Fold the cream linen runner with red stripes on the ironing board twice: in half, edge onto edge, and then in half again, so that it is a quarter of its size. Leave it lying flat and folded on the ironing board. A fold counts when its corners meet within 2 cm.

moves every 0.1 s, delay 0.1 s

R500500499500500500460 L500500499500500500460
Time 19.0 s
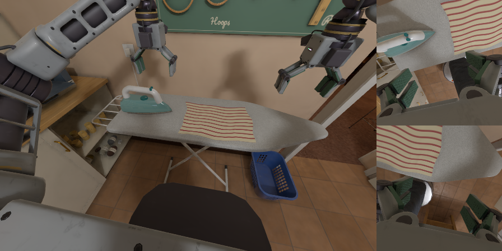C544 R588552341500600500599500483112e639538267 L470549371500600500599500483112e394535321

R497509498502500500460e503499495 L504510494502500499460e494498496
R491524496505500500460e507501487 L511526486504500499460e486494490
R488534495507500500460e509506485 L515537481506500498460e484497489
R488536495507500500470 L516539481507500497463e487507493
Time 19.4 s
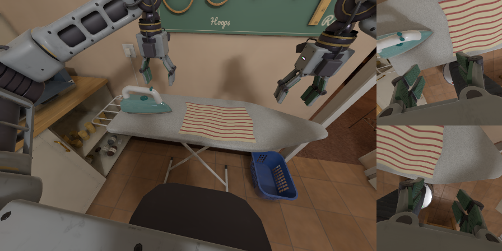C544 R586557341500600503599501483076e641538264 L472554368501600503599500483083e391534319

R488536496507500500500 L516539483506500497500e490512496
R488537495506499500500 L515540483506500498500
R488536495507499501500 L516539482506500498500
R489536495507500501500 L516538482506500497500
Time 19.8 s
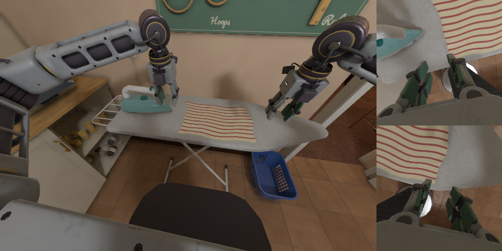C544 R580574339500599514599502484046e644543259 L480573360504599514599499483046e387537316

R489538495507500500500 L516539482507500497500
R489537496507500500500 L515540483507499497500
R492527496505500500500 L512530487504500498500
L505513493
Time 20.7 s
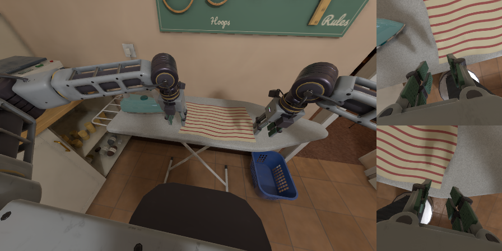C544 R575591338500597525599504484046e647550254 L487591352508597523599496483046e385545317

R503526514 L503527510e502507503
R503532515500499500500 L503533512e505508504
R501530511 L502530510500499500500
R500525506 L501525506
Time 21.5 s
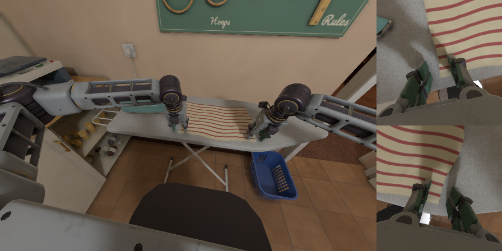C544 R576608345500597525599504486046e645555257 L489608358508597524599496485046e387550319

hold
hold
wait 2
R500502500 L499502499
R500503500 L500503500
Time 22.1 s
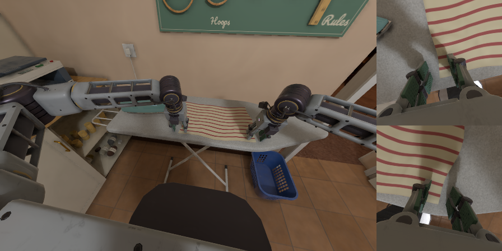C544 R576608345500597525599504486046e645555257 L489609358508597524599496485046e387550319

R499503500 L500503500
R498502500500500500486 L501503500500500500486
R496502500 L504503499
R493502500500500501474 L507503499500500500474
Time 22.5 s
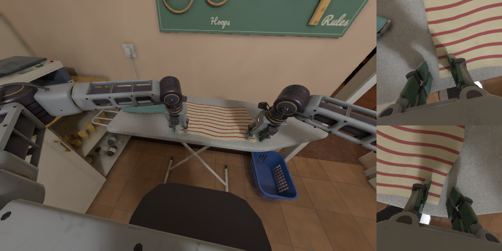C544 R576609345500597525599504486045e645555258 L489609359507597524599496485045e388551319

R492502501 L508503498
R492502501500499500484 L508502498500500499485
R491502501 L507502498
R493502500501500500495 L506502498501500499495
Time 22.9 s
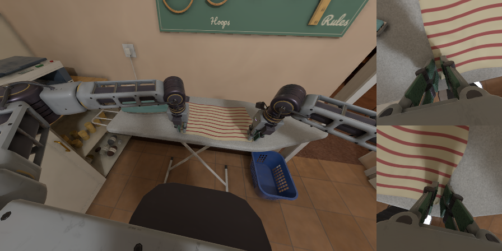C544 R573609346500597525599504486010e644556260 L492609358507597524599497485011e390551321

R495502499 L505502499
R496502499 L503502499
hold
hold
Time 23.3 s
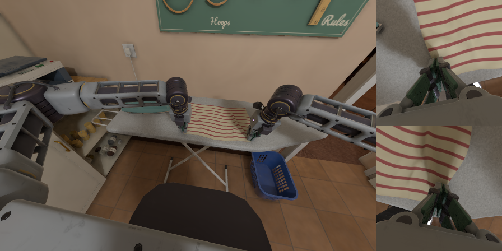C544 R572609346500597525599504486002e644556262 L494609358508597525599496485003e392551322

hold
R502481492500501498500 L496482493500499502500
R504460484499501496500 L493461486500499504500
R503449479500501497500 L493450480
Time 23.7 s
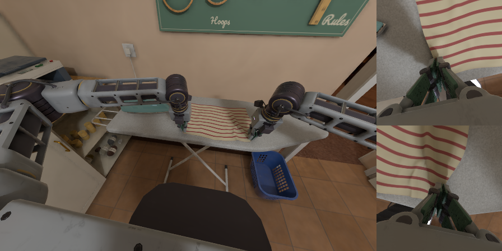C544 R572604344502597525599502486002e644555261 L493604356506597524599498485003e392550321

R500450476 L495450477
R497452474 L497452474500500501500
R495455473499501500500e502483493 L498454472e500478497
R496457469 L497456470500501501500e500478496
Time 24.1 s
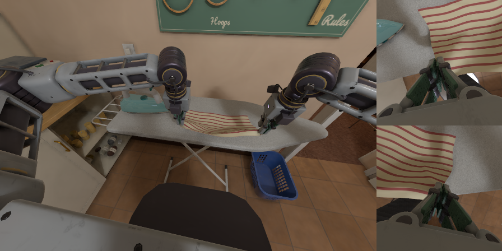C544 R572586335503597525599500485002e645549257 L492586348504597525599499485003e390542320

R496458465 L496458468e499479495
R495461461500501499500 L495462464
R495465460 L494465463499501500500
R495471463499501500500 L494470466
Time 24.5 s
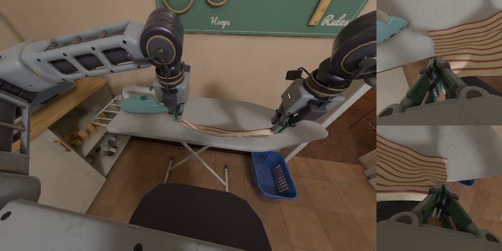C544 R570568321504597525599500484002e647543253 L490568334504597525599500484003e390533318

R496477473 L496476475
R501486505 L502487506
R507495536 L507495537
R509501553e491498525 L509500552e512502508
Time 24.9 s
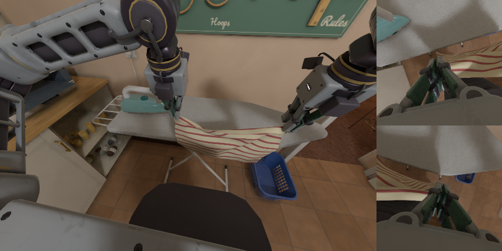C544 R570557316504597525599500483002e647540252 L490558330504597525599500484003e390529318

R509501554e490497525 L509502553e513501508
R509500552e489499525 L509501551
R510502551e488501525 L510503552
R511505551e488500523 L509505552
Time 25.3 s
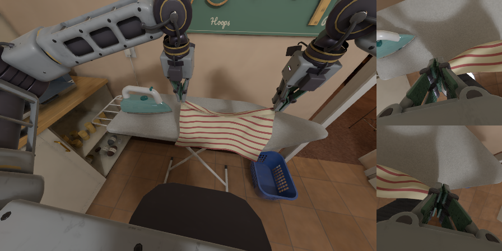C544 R574558339504597523599500483002e642539262 L494559352504597523599500484003e396530321

R510509550 L508508551
R508517547 L506516547
R508526544 L504525544
R507533541 L505531541
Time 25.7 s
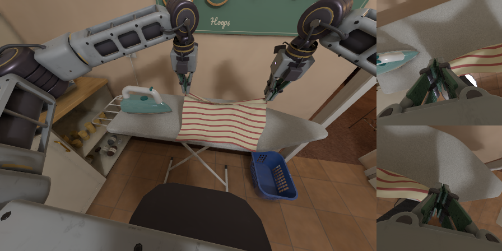C544 R577564360504597523599500483002e637540272 L498564374504597523599500484003e404533325

R505537536 L506535537
R504542531 L505540532
R504542526 L503541525
R502527514 L502527514
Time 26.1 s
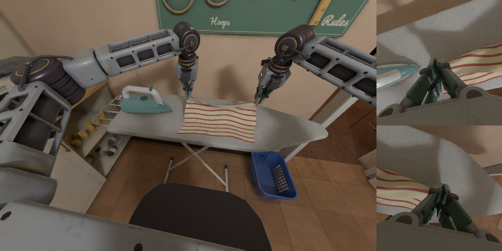C544 R580581375504597523599500483002e632546279 L500580389504597523599500484003e410539328

R500509504 L501510504
hold
hold
hold
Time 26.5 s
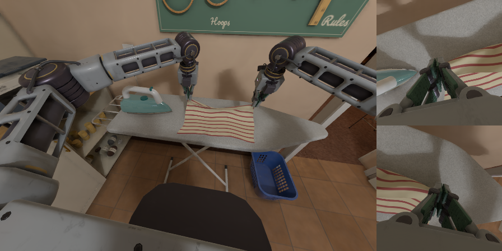C544 R580585378504597524599500483002e631548281 L500585392504597524599500484003e411542329

hold
hold
hold
R489503484500499500500 L487503482
R479508469 L477508464
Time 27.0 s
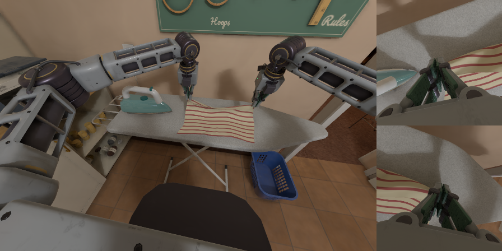C544 R580585378504597524599500483002e631548281 L500585392504597524599500484003e411542329

R480516459 L478516455501499500500
R489524457e516506478 L487523456e475506489
R494532459 L494531460
R495533463 L495534463
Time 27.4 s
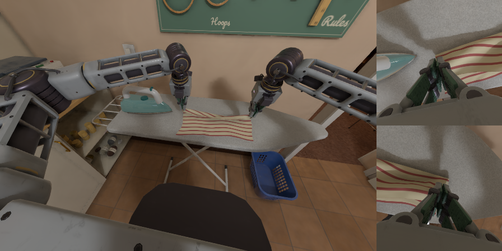C544 R574592363504597525599500484002e637550274 L493591375504597526599500485003e397545324

R495531469 L496533469
R495526475 L497528475
R497516486 L498516485
L499505494
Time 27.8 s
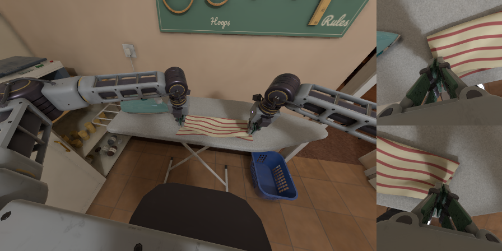C544 R572603350504597525599500484002e642555266 L491604363504597525599500485003e392549322

hold
R500500499
hold
hold
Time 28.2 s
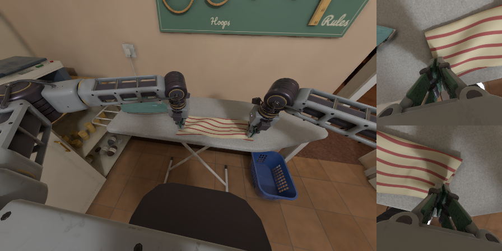C544 R571606348504597524599500484002e642555265 L491606361504597525599500485003e391550321

R499500498
L499500498
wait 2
R500500499
hold
L500501499
R499502496501498500500 L498502493500499500500
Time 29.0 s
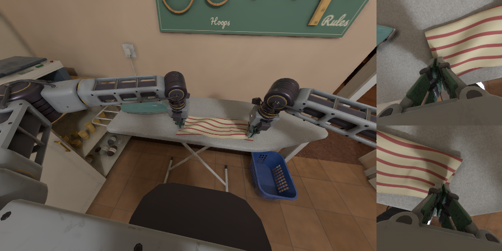C544 R571606348504597524599500484002e642555265 L491606361504597525599500485003e391550321

R498505494501496500500 L497504485500498500500
R498507492500496499500 L496504481500497500500
R498506493500496499512 L496504482500496500512
R499504495 L497503488
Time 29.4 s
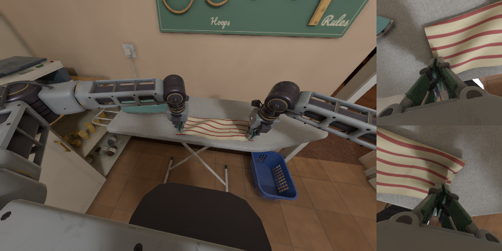C544 R571608346503597525599500488002e643556264 L490607356503597525599500487003e390550320

L499502495
hold
R500500500500500500506 L499501499499500500505
R505500499 L493500499
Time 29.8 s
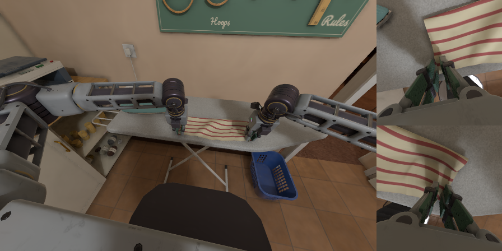C544 R570609345503597525600499490014e643556263 L489608353503597525599500490015e389551320

R512500498 L487500500
R515500497 L485501501
R513501497 L486501501
R508501498 L491500500
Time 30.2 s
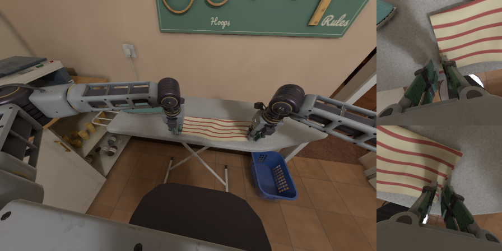C544 R575609345503597525600499490020e644556260 L485608353503597524599500489020e385551317

hold
hold
hold
R499480500499500501513 L500481492
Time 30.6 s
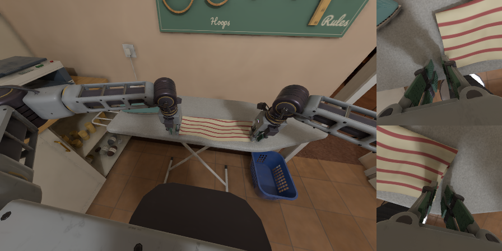C544 R577609344503597525600499490020e645556258 L483608353503597524599500490020e383551316

R497463500497501502533 L498462483e496483496
R496467501492504503500e494488515 L493456476500498501500e497487496
R495484502488506505535 L488461472498495502500e493484493
R496493505486507506500 L483466471496493502500
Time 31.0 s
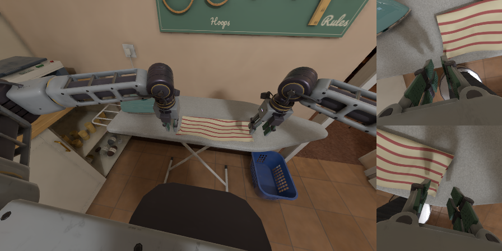C544 R576598345500599517599502486060e644553261 L481594346502597524600500491020e382547315

R496498503486506506500 L478470468495491504500
R497497502491504504500 L474473465494489505500
L472477464494487505500
L469482463493486505500
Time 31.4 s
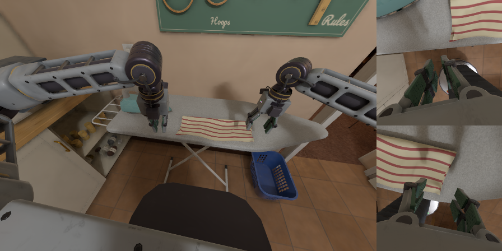C544 R574596346494600501597507478067e640552268 L471581332494598517600505505020e377540310

L468487462492485505500
L468491463492485506500e484496482
L470494466493486506500e485497482
L481496478495491504500
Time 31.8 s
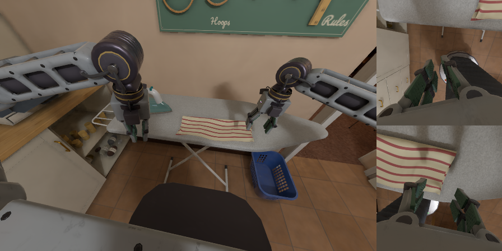C544 R574596346494600501597506478067e640552268 L460576319486599507596512523020e370539302

hold
R500501499
hold
R500503501
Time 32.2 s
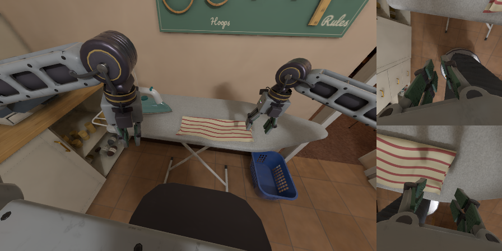C544 R574596346494600501597506478067e640552268 L455575313482598501594517530020e368539299

R502515512500501500500
R503529522500502500500
R502534518
R500528507
